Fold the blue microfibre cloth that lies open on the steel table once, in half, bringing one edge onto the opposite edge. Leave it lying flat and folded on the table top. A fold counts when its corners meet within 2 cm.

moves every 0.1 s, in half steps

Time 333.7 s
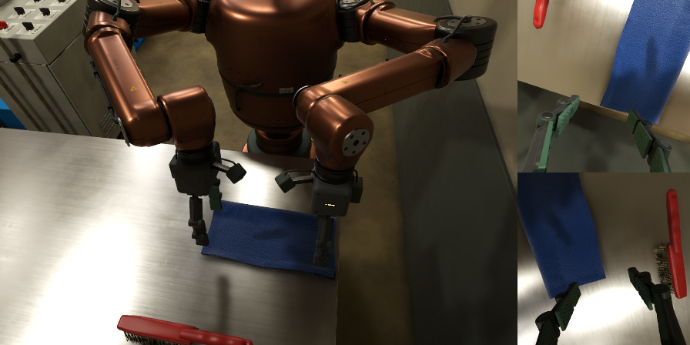C552 R462656336497598483482483403085e414587418 L521656323497598483518518597084e591598394

hold
hold
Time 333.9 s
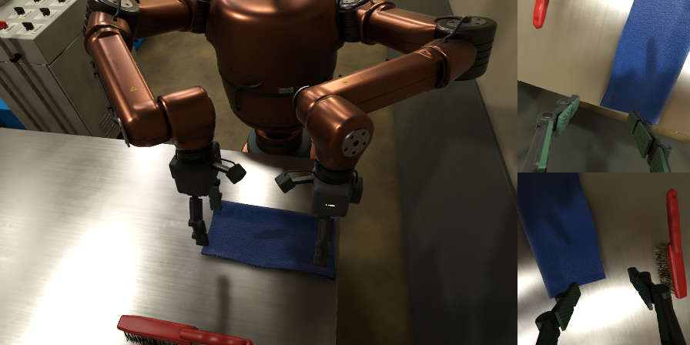C552 R462656336497599483482483403085e415587418 L521656323497598483518518597084e590598394

hold
hold
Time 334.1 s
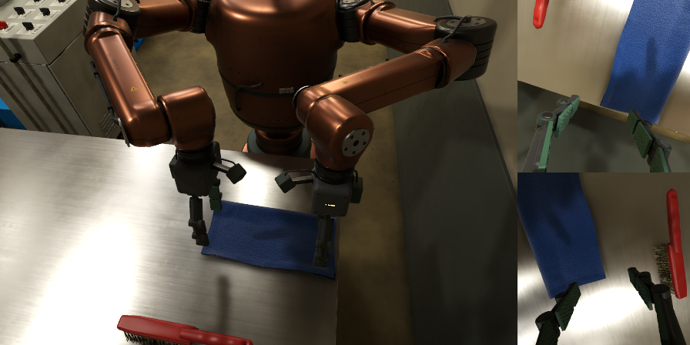C552 R462656336497599483482483403085e415587418 L521656323497598483518518597084e590598394

hold
hold
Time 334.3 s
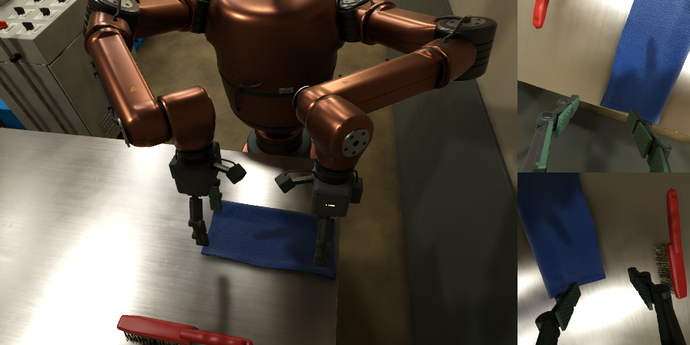C552 R462656336497599483482483403085e415587418 L521656323497598483518518597084e590598394

hold
hold
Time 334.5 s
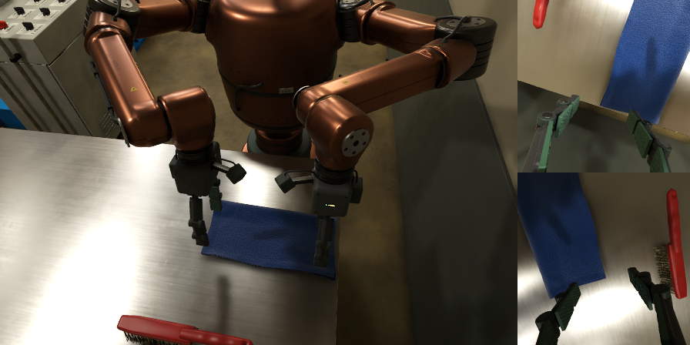C552 R462656336497599483482483403085e415587418 L521656323497598483518518597084e590598394

done
